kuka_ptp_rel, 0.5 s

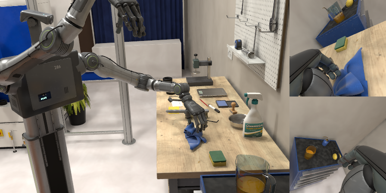R joints 117 1 41 11 -116 31, 701 95 689, 0 0 -100, 100 0 0, 114, tips 18 -13 147, 25 124 148, 5 125 149, -15 125 145, -33 123 122. L joints 7 59 90 70 -51 -16, 613 594 59, 16 -3 -99, -95 25 -16, 54, tips 19 -21 149, 25 -92 150, 5 -94 150, -16 -97 146, -35 -97 132. Torso joints 834. Camera 1547 -600 836, -70 62 -35, 68 73 -6

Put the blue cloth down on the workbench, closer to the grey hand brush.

R: PTP_REL {A1 -0.13, A2 0.04, A3 0.40, A4 0.00, A5 -0.25, A6 0.02}
L: PTP_REL {A1 -4.28, A2 12.33, A3 7.37, A4 7.50, A5 2.78, A6 7.09}
L: GRIP(80.6)
L: SET_thumb({thumb_x -0.2, thumb_y 0.1, thumb_z -0.3})
L: SET_index({index_x 0.1, index_y -4.9, index_z -0.4})
L: SET_middle({middle_x 0.0, middle_y -3.2, middle_z -0.4})
L: SET_ring({ring_x 0.0, ring_y -2.3, ring_z -0.6})
L: SET_little({little_x 2.0, little_y -5.3, little_z -1.6})
